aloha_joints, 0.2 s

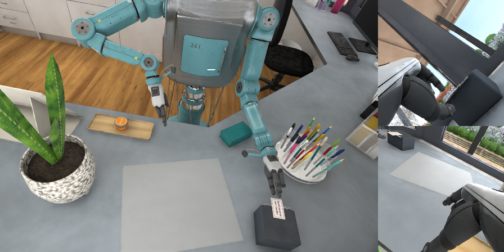R joints 62 60 -91 138 16 -61 98, 382 -137 96, -1 34 -94, 100 3 0, 71, tips 15 -12 123, 15 105 124, 6 43 74. L joints 29 -3 14 64 -36 11 20, 692 297 81, 82 17 -54, -55 5 -83, 19, tips 15 -23 125, 15 -70 125, 6 -44 74. Torso joints 284. Base. Camera 1053 -88 773, -67 6 -74, -5 99 12
[0.503, -0.049, 0.248, 1.125, -0.624, 0.200, 0.351, 0.20, 0.015, -0.023, 0.125, 0.015, -0.070, 0.125, 0.006, -0.044, 0.074, 1.075, 1.049, -1.582, 2.409, 0.273, -1.069, 1.711, 0.74, 0.015, -0.012, 0.123, 0.015, 0.105, 0.124, 0.006, 0.043, 0.074, 0.284, 0.000, 0.000, 0.000]

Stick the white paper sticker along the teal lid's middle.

[0.562, -0.040, 0.239, 1.037, -0.507, 0.216, 0.230, 0.20, 0.014, -0.023, 0.124, 0.015, -0.070, 0.125, 0.006, -0.044, 0.075, 1.074, 1.049, -1.582, 2.408, 0.272, -1.068, 1.711, 0.75, 0.015, -0.011, 0.123, 0.016, 0.106, 0.124, 0.006, 0.044, 0.073, 0.284, 0.000, 0.000, 0.000]
